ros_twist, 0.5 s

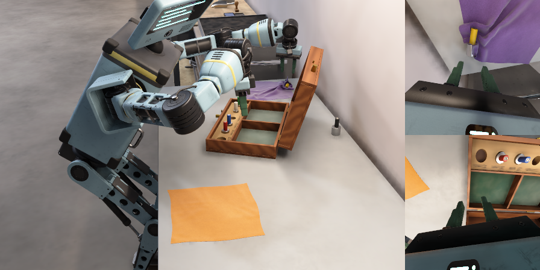R 480 -209 172, 10 1 -99, -13 99 0, 40. L 664 461 75, 1 16 -99, -96 26 3, 42. Base. Camera 527 -1570 794, -12 88 -47, 99 12 -4

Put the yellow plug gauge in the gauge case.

right_twist: {linear: {x: 0.000, y: 0.000, z: 0.000}, angular: {x: 0.00, y: 0.00, z: 0.00}}
right_gripper: {position: 0.040}
left_twist: {linear: {x: 0.001, y: 0.008, z: 0.002}, angular: {x: -0.28, y: 0.03, z: -0.16}}
left_gripper: {position: 0.042}
cmd_vel: {linear: {x: 0.000, y: 0.000}, angular: {z: 0.000}}
